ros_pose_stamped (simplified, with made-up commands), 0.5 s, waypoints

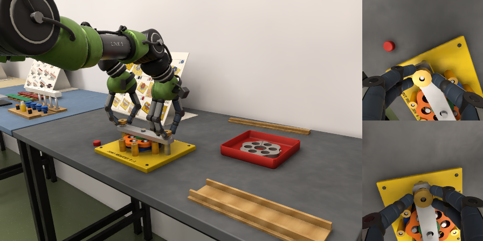R 577 -105 937, -7 1 -100, -100 7 7, 24, tips 0 -22 145, 12 19 146, -12 20 146. L 577 92 937, -6 4 -100, 85 -51 -7, 24, tips 0 22 146, 12 -19 147, -12 -20 147. Base. Camera 17 -675 1202, 71 65 -29, 67 -74 -4
right_pose: {position: {x: 0.5771, y: -0.1051, z: 0.9374}, orientation: {x: 0.682, y: -0.731, z: -0.026, w: 0.023}}
right_gripper: {position: 0.0243}
right_thumb: {thumb_x: 0.0000, thumb_y: -0.0218, thumb_z: 0.1454}
right_index: {index_x: 0.0115, index_y: 0.0191, index_z: 0.1464}
right_middle: {middle_x: -0.0115, middle_y: 0.0201, middle_z: 0.1463}
left_pose: {position: {x: 0.5770, y: 0.0918, z: 0.9367}, orientation: {x: -0.870, y: -0.492, z: 0.016, w: 0.033}}
left_gripper: {position: 0.0240}
left_thumb: {thumb_x: 0.0000, thumb_y: 0.0217, thumb_z: 0.1462}
left_index: {index_x: 0.0115, index_y: -0.0186, index_z: 0.1470}
left_middle: {middle_x: -0.0115, middle_y: -0.0203, middle_z: 0.1470}
base: {forward: 0.0000, left: 0.0000, turn_left: 0.000}

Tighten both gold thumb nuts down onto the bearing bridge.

right_pose: {position: {x: 0.5762, y: -0.1060, z: 0.9369}, orientation: {x: 0.354, y: -0.934, z: -0.036, w: 0.012}}
right_gripper: {position: 0.0067}
right_thumb: {thumb_x: 0.0000, thumb_y: -0.0109, thumb_z: 0.1412}
right_index: {index_x: 0.0115, index_y: 0.0100, index_z: 0.1435}
right_middle: {middle_x: -0.0115, middle_y: 0.0110, middle_z: 0.1437}
left_pose: {position: {x: 0.5749, y: 0.0917, z: 0.9360}, orientation: {x: -0.992, y: -0.121, z: 0.003, w: 0.038}}
left_gripper: {position: 0.0080}
left_thumb: {thumb_x: 0.0000, thumb_y: 0.0145, thumb_z: 0.1429}
left_index: {index_x: 0.0115, index_y: -0.0113, index_z: 0.1450}
left_middle: {middle_x: -0.0115, middle_y: -0.0133, middle_z: 0.1452}
base: {forward: 0.0000, left: 0.0001, turn_left: 0.000}
